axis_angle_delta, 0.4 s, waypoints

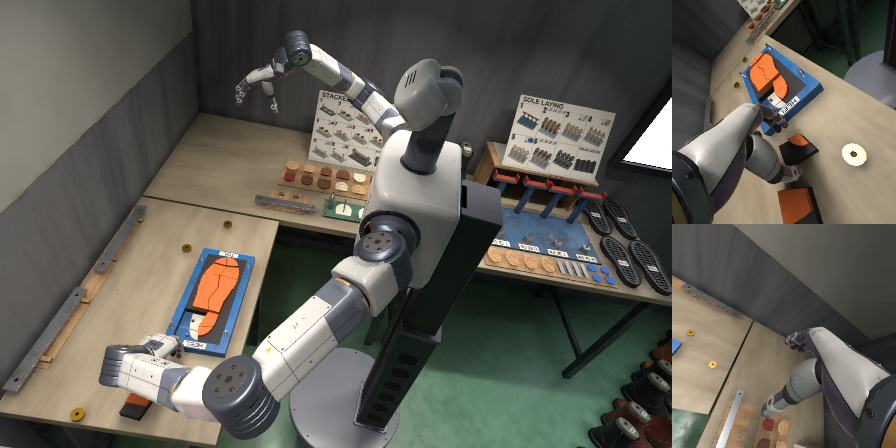R 538 -317 432, 0 0 -100, 100 0 0, 96, tips 15 -12 123, 21 106 124, 4 106 125, -13 107 122, -28 104 102. L 492 356 53, 0 0 -100, -1 100 0, 64, tips 15 -7 124, 24 -86 125, 7 -87 126, -10 -40 66, -21 -39 59. Camera 127 777 1066, 6 -73 -68, -96 -24 16

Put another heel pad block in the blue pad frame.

right position: 0.0 0.0 0.0; rotation: -0.03 -0.01 -1.00 0.1
left position: 0.2 0.0 -0.8; gripper: 5.3; thumb: 0.1 -0.7 0.0; index: 0.0 0.3 0.0; middle: 0.0 0.3 -0.1; ring: 0.0 0.0 0.0; little: 0.0 0.0 0.0
